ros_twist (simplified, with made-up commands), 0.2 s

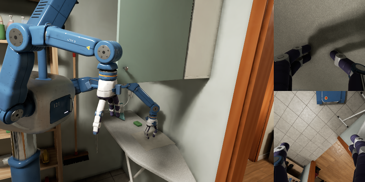R 547 -225 1329, 0 0 -100, 0 100 0, 126, tips 0 -75 146, 12 74 147, -12 74 147. L 574 520 899, -3 -3 -100, 71 71 -4, 40, tips 0 32 147, 12 -26 148, -12 -26 148. Camera 800 -769 1601, -26 93 -26, 96 29 7

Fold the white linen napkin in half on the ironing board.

right_twist: {linear: {x: 0.000, y: 0.000, z: 0.000}, angular: {x: 0.00, y: 0.00, z: 0.00}}
right_gripper: {position: 0.126}
right_thumb: {thumb_x: 0.000, thumb_y: 0.000, thumb_z: 0.000}
right_index: {index_x: 0.000, index_y: 0.000, index_z: 0.000}
right_middle: {middle_x: 0.000, middle_y: 0.000, middle_z: 0.000}
left_twist: {linear: {x: -0.011, y: -0.010, z: 0.002}, angular: {x: 0.00, y: 0.00, z: 0.00}}
left_gripper: {position: 0.050}
left_thumb: {thumb_x: 0.000, thumb_y: -0.043, thumb_z: 0.000}
left_index: {index_x: 0.000, index_y: 0.009, index_z: -0.002}
left_middle: {middle_x: 0.000, middle_y: 0.007, middle_z: -0.004}
